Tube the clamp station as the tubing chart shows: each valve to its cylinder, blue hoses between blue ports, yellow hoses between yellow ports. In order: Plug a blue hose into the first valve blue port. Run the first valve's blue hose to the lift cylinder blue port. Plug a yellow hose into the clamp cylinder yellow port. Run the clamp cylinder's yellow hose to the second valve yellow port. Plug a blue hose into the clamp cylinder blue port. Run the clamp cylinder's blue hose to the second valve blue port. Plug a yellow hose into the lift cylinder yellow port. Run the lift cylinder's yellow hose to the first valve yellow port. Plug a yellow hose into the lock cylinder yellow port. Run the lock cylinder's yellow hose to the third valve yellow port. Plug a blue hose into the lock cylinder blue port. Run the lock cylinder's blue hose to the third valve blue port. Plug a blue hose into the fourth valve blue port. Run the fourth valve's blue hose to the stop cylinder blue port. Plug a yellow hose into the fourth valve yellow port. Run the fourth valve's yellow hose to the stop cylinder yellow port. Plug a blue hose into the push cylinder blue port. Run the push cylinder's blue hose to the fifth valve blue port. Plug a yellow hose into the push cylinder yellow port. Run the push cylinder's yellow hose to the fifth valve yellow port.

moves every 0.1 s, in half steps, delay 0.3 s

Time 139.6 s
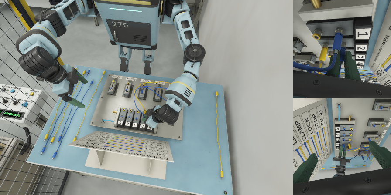C559 R437643341537593504490500600110e397612411 L501708341452583527451499413012e559641393

hold
L502498500500500500517
hold
hold
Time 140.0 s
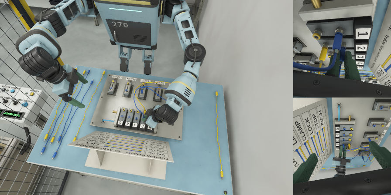C559 R437644341537593504490500600110e397612411 L501708341453584526451499413012e559641393

hold
L504492497
L509474495
L515448492500496498500
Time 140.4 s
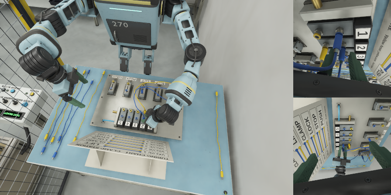C559 R438644341537593504490500600110e397612411 L501708341452584526451499413029e559641393

L519424491497492494500e531450502
L519408491495486491500e539436505
L517406494494478485500e539432509
L522414497493472481500e540434513
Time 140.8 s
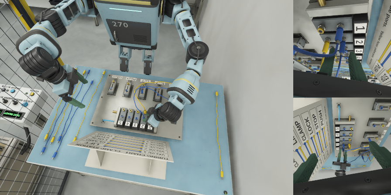C559 R438644341537593504490500600110e397612411 L503700339453585525452500412029e561638393

L532420500493468481500e543434519
L549436508495468480500
L566454511497468478500
L578472514497468478500
